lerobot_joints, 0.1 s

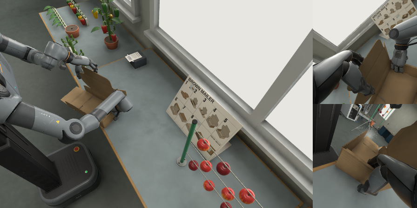R joints 33 32 -50 69 91 -70 -93, 486 -124 827, -2 5 -100, -40 91 6, 43, tips 17 17 124, 26 76 125, 6 76 125, -15 77 121. L joints 22 27 -54 131 2 -101 62, 443 26 1096, 0 0 -100, -100 6 0, 75, tips 17 -1 124, 28 -93 125, 6 -93 124, -17 -93 121. Torso joints 827. Base. Camera 324 -862 1895, 34 50 -80, 84 -54 2
{"right_j1.pos": 33.0, "right_j2.pos": 32.4, "right_j3.pos": -49.8, "right_j4.pos": 69.4, "right_j5.pos": 90.8, "right_j6.pos": -70.5, "right_j7.pos": -93.2, "right_grip.pos": 45, "right_thumb_x.pos": 16.6, "right_thumb_y.pos": 17.0, "right_thumb_z.pos": 123.7, "right_index_x.pos": 26.2, "right_index_y.pos": 76.2, "right_index_z.pos": 124.8, "right_middle_x.pos": 5.6, "right_middle_y.pos": 76.4, "right_middle_z.pos": 124.6, "right_ring_x.pos": -15.3, "right_ring_y.pos": 77.1, "right_ring_z.pos": 121.3, "left_j1.pos": 22.3, "left_j2.pos": 27.5, "left_j3.pos": -53.6, "left_j4.pos": 131.5, "left_j5.pos": 1.9, "left_j6.pos": -101.1, "left_j7.pos": 61.7, "left_grip.pos": 78, "left_thumb_x.pos": 16.7, "left_thumb_y.pos": -1.0, "left_thumb_z.pos": 123.8, "left_index_x.pos": 27.8, "left_index_y.pos": -92.6, "left_index_z.pos": 124.9, "left_middle_x.pos": 5.6, "left_middle_y.pos": -93.0, "left_middle_z.pos": 124.3, "left_ring_x.pos": -16.7, "left_ring_y.pos": -92.7, "left_ring_z.pos": 121.1, "t1.pos": 826.9, "forward.pos": 0.0, "left.pos": 0.0, "turn_left.pos": 0.0}

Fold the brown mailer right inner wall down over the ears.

{"right_j1.pos": 33.0, "right_j2.pos": 32.4, "right_j3.pos": -49.9, "right_j4.pos": 69.5, "right_j5.pos": 90.6, "right_j6.pos": -70.3, "right_j7.pos": -93.2, "right_grip.pos": 44, "right_thumb_x.pos": 16.5, "right_thumb_y.pos": 17.3, "right_thumb_z.pos": 123.7, "right_index_x.pos": 26.3, "right_index_y.pos": 75.8, "right_index_z.pos": 124.8, "right_middle_x.pos": 5.6, "right_middle_y.pos": 75.7, "right_middle_z.pos": 124.6, "right_ring_x.pos": -15.8, "right_ring_y.pos": 77.7, "right_ring_z.pos": 121.2, "left_j1.pos": 22.4, "left_j2.pos": 27.4, "left_j3.pos": -53.6, "left_j4.pos": 131.4, "left_j5.pos": 1.9, "left_j6.pos": -101.1, "left_j7.pos": 61.7, "left_grip.pos": 78, "left_thumb_x.pos": 16.8, "left_thumb_y.pos": -1.1, "left_thumb_z.pos": 123.8, "left_index_x.pos": 27.8, "left_index_y.pos": -92.6, "left_index_z.pos": 125.1, "left_middle_x.pos": 5.6, "left_middle_y.pos": -93.1, "left_middle_z.pos": 124.2, "left_ring_x.pos": -16.4, "left_ring_y.pos": -93.3, "left_ring_z.pos": 121.1, "t1.pos": 826.9, "forward.pos": 0.0, "left.pos": 0.0, "turn_left.pos": 0.0}
